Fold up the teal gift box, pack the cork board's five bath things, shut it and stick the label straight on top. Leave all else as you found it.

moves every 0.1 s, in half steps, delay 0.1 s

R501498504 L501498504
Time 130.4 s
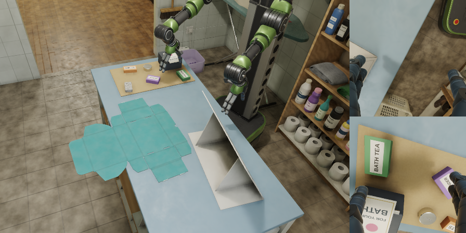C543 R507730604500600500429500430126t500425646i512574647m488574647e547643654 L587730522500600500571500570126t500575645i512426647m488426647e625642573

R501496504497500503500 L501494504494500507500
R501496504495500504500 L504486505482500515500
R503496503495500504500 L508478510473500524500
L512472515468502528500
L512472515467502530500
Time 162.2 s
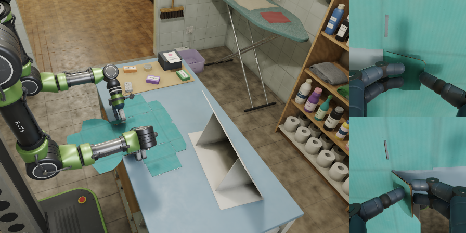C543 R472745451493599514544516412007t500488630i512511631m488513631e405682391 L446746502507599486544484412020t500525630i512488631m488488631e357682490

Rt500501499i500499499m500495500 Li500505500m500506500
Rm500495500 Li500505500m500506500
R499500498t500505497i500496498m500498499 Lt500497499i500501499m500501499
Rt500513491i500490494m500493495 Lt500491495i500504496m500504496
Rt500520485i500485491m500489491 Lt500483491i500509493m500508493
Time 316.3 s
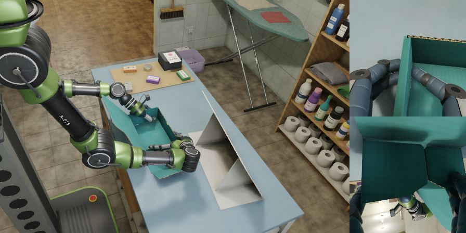C543 R501738464436549559432498427126t500428646i512575646m488571648e448677399 L485747513560574531544502410014t500514642i512483645m488484644e364682490

Rt500501501m500538474 L498494501496504500500t500522503i500483501m500482502
Rm500539474 L500498500t500526503
Ri500453507 Lt500525502i500488501m500488502
Rt500501501 Lt500518500m500494501
Rt500501500
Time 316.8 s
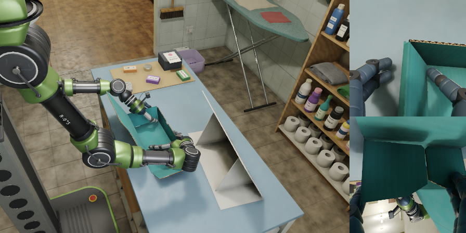C543 R501738464436549559432499427126t500427646i512575646m488571648e448677400 L485746514560574528542500409059t500542645i512466646m488466646e364682490

Rm500538474 L499500498504500499500t500503500i500508500m500508500
Rt500501500 L501502497512500493500i500512500m500512500
L502504495517500489500t500498501i500505500m500505500
Rm500537474 Li500505500m500505500
L501502497509500494500i500504500m500505500
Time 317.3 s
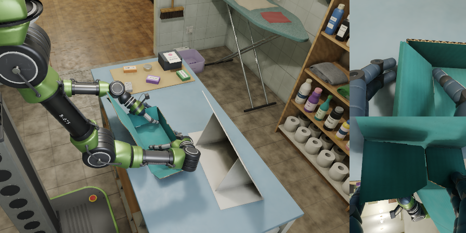C543 R501738464436549559432499427126t500426645i512575646m488571648e448677400 L485747513563570533543504410058t500548645i512473646m488473646e363682490

Rt500501501 L499500498m500505500
Rm500538475 Li500504500m500505500
Rm500539475 Li500504500m500505500
Li500504500m500505500
Ri500452507 L500500500i500504500m500505500
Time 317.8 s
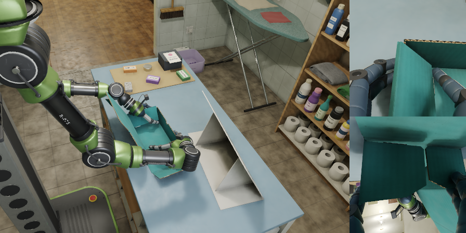C543 R501738464436549559432499427126t500424645i512576646m488571647e448677400 L485747513564569534543506410051t500547646i512478646m488480646e362682490

Rm500540474 Li500504500m500505500
Li500504500m500505500
R495506493507502497500 Li500499500m500501500
R496506489507512495500t500502500 Lt500487499i500507497m500508497
R495506483505520496500 Lt500473496i500516494m500517493
R496506478505526496500t500502500m500540472 Lt500464491i500524489m500524488
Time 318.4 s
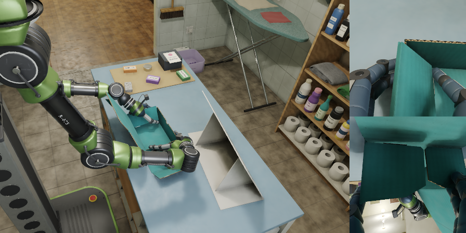C543 R501738464438549561429499429126t500425646i512576646m488572648e447677399 L485747513564569535543506410044t500544645i512482646m488484646e362682490

R492506475505528496500 Lt500470492i500523490m500524488
R493506477507530495500m500539472 Lt500478492i500528488m500530486
R491506482507526495500t500499500 L499502496500504496500t500485495i500526489m500528487
Rt500498500m500536474 L500510496505504491500t500485495i500524490m500527488
R492506497 L500520496506504489500t500484495i500522490m500526487
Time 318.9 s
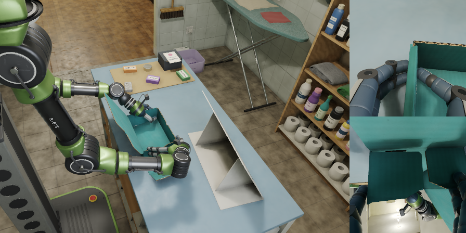C543 R501738459451551571418499443126t500426646i512578645m488575647e434680395 L486747514564568536543506410007t500521641i512496644m488497644e363682490

Rm500534475 L500526496i500521489
Rm500533476 L499532496505504491500t500482493i500518490m500521489
R497506503506504498500m500533477 L499536496m500519489
Rm500533478 L498540494
Rm500533478 L498546494
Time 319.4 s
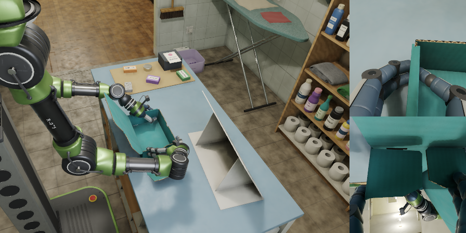C543 R501738458452551571417500444126t500425646i512578645m488574646e434680395 L486748514564568537541511409003t500520642i512499644m488500644e364682491

L498546494
hold
hold
hold
hold
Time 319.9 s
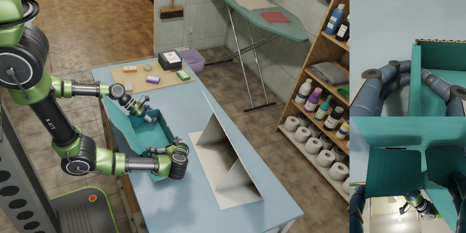C543 R501738458452551571417500444126t500425646i512578645m488573646e434680395 L486748514565568536540510409003t500520642i512499643m488501644e364682491

L500522485486498492500t500490496i500509495m500510495
L503502475476502499500t500499500i500501500m500501500
L505494474475504503500t500501500i500499500m500499500
Rm500533478 L505482481488508503500t500504501i500499500m500500499
R497504503 L501484487497502503500t500505500i500500498m500501497
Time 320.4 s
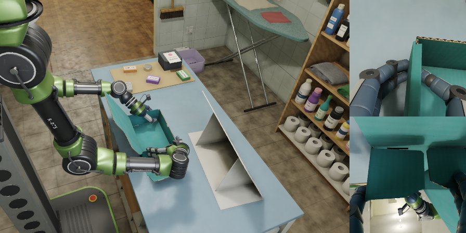C543 R501739459451551571417499444126t500425646i512580644m488576645e434681395 L486748512562574526539500408010t500520642i512494645m488493647e365682491

Rm500530480 Lt500509501i500493499m500495498
Lt500521502i500474499m500479498
Rm500529481 Lt500528502i500467499m500473498
Lt500527501i500473500m500471498
Lt500520500i500489501m500485501
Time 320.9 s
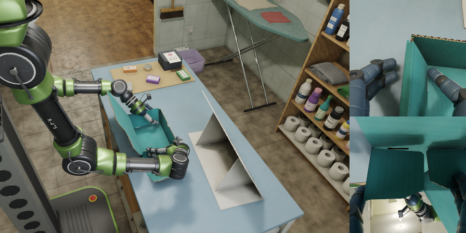C543 R501738459451551571417499444126t500425646i512580644m488576645e434681395 L486746511561575526539500408066t500549644i512464645m488468645e365682491

Rm500528482 Lt500506501i500500502m500496502
R495504504506502498500 Lt500494501i500503501m500502502
R492506507507492497500m500527483 Lt500490501
R492506512508482499500 Lt500490500i500501500
R489506515508476499500m500527483 Lt500492500
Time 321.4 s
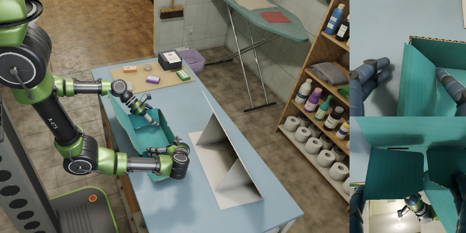C543 R501738459449550570419500442126t500425646i512580644m488576646e434680395 L486746511561575526539500408070t500551645i512464646m488464647e365682491

R491504514506476498500m500527483 Lt500493500
R491504514506478498500t500501500m500527483 Lt500494500
R494504511506482498500m500527483 Lt500495500
R494504507t500503501m500527483
hold
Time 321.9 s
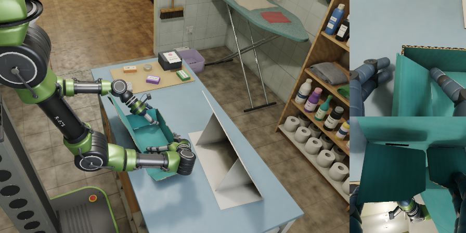C543 R499738462439549562428499430126t500423645i512578645m488574647e442679398 L486747511561575526539500408063t500544645i512464646m488464647e365682491

Rt500503501 Lt500500501
Lt500501501
Rt500504502 Lt500502501
Lt500503500
Lt500503500
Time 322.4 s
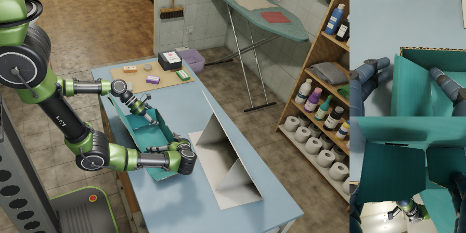C543 R499738462438549561429499429126t500424645i512578645m488573647e443678398 L486746511561575526538500408063t500544646i512464646m488464647e365682491

Rm500528482 Lt500503500
hold
Lt500502500
hold
Lt500502499
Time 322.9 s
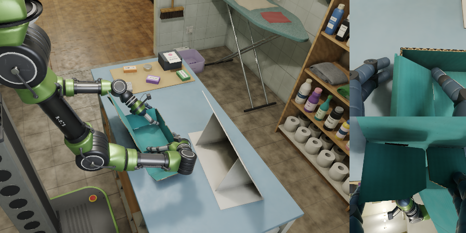C543 R499738462438549561429499429126t500425646i512578645m488573646e443678398 L486746511561575526538500408065t500547646i512464646m488464647e365682491

hold
Rm500529483
hold
hold
Rm500529482
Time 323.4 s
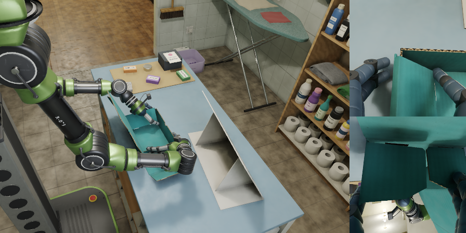C543 R499738462438549561429499429126t500426646i512578645m488573647e443678398 L486746511561575526539500408067t500548645i512464646m488464647e365682491

hold
Lt500499501
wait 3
Lt500499500
hold
Rt500502500
Lt500499500
L498500501t500497500i500502500m500502500
Rm500530481 L488500496501496497500t500489500i500510500m500510500
Rt500501501 L472500489503490492500t500488500i500512500m500512500
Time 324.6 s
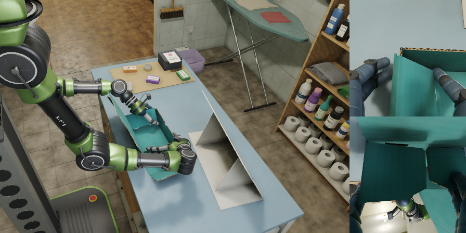C543 R499738462438549561429499429126t500426645i512578645m488573647e443678398 L486747511561575526538500408066t500547646i512464646m488464647e365682491

L469500486506488487500t500502500i500512500m500512500
R497504499507500495500t500501501 L471502488508492482500i500512500m500512500
L484506491508496482500t500491498i500506498m500505498
L490514495508500486500t500473495i500515495m500514495
L496516495505500491500t500461489i500524490m500523490
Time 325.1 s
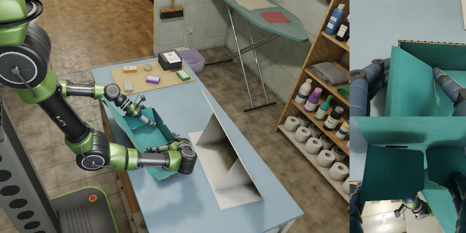C543 R499738462438549561430499429126t500425645i512578645m488574647e443678398 L482747510566567532544500410050t500541645i512473648m488474647e357681489

L499518496t500470491i500527489m500525490
L499516496t500473490i500532487m500531488
Rt500501500i500463507m500519489 L498516494t500488496i500533487m500532488
R497506499t500508503i500481506m500499500 Lt500492498
R495506498t500520506i500479507m500486504 L496516491495510493500t500491497i500527490m500527490
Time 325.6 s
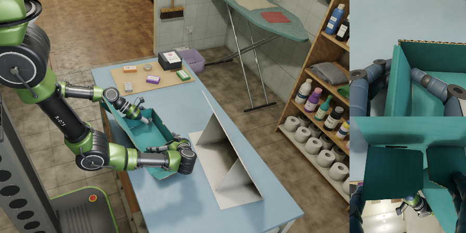C543 R499738462438549561430499429126t500426646i512577645m488573647e443678398 L482748510565566538547503412015t500511638i512478646m488479646e358681490

R497506497t500534506i500469508m500474506 L494516491
R494506496t500537505i500465509m500470506 Lm500524490
Rt500531502i500468506m500476503 Li500522491m500522491
R491500499t500519497i500482500m500487499 Lt500488495i500519493m500521492
Rt500511498i500490499m500497499 L492512497t500491497i500515495m500518494
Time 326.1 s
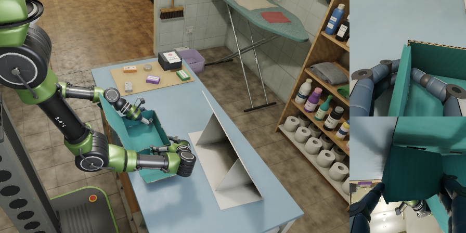C543 R499739461439548562429501429079t500454652i512553652m488545652e442679397 L482749510566566537547503412006t500510638i512487644m488486645e358681490

Rt500506498i500493499m500505498 Lt500495499i500516494
Rt500501498i500496499m500509498 Lt500497501i500514495m500515495
Rt500496498i500500498m500510497 Lt500500502i500511496m500512496
Rt500494498i500503498m500510498 Lt500502502i500508497m500510497
Rt500495498i500504498m500507498 Lt500505503i500506498m500507498
